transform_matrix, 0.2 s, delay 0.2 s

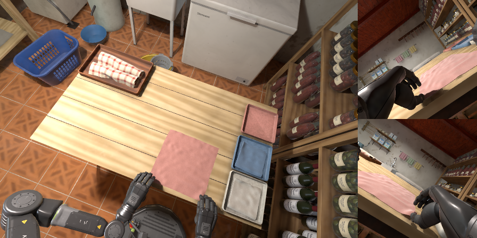R 393 -100 34, 66 13 -74, 75 4 67, 21, tips 15 29 124, 21 65 126, 4 65 126, -12 65 122, -28 67 110. L 393 138 35, 65 -13 -75, -75 7 -66, 20, tips 15 -29 124, 21 -64 125, 4 -64 125, -13 -64 121, -27 -67 110. Base. Camera 377 81 858, 39 5 -92, 35 -93 9
right matrix: -0.113 0.745 0.657 0.393 0.991 0.038 0.127 -0.100 0.070 0.666 -0.743 0.034; gripper: 0.021; thumb: 0.015 0.029 0.124; index: 0.021 0.065 0.126; middle: 0.004 0.065 0.126; ring: -0.012 0.065 0.122; little: -0.028 0.067 0.110
left matrix: -0.137 -0.749 0.649 0.393 -0.989 0.069 -0.129 0.138 0.052 -0.659 -0.750 0.035; gripper: 0.020; thumb: 0.015 -0.029 0.124; index: 0.021 -0.064 0.125; middle: 0.004 -0.064 0.125; ring: -0.013 -0.064 0.121; little: -0.027 -0.067 0.110
base: 0.000 0.000 0.000

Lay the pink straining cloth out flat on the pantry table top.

right matrix: -0.108 0.783 0.612 0.383 0.991 0.036 0.129 -0.100 0.079 0.621 -0.780 0.056; thumb: 0.015 0.028 0.125; index: 0.021 0.065 0.125; middle: 0.004 0.064 0.125
left matrix: -0.133 -0.786 0.604 0.382 -0.989 0.069 -0.128 0.137 0.059 -0.615 -0.786 0.058; middle: 0.004 -0.065 0.126
